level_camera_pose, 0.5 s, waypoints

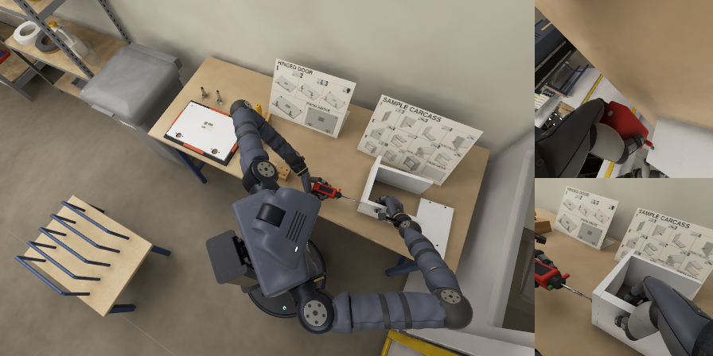R 341 1169 354, -36 91 19, 31 -8 95, 9, tips 14 33 124, 20 57 125, 3 56 125, -13 54 121, -28 53 109. L 138 1187 440, 92 2 -39, 31 -65 70, 27, tips 38 -27 121, 18 -74 125, 3 -65 123, -12 -65 121, -28 -67 109. Base. Camera 1282, -10 91 40, 99 11 0
R585792339464591519531492595009t500500500i500500500m500500500r500500500l500500500 L535797360592502461531435570027t500500500i500500500m500500500r500500500l500500500 B500500500

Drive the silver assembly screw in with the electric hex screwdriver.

R582796339462591518530494595000t508547472i500473486m502486493r501493497l502498499 L537796359592501460531435570012t486458480i502531490m501509498
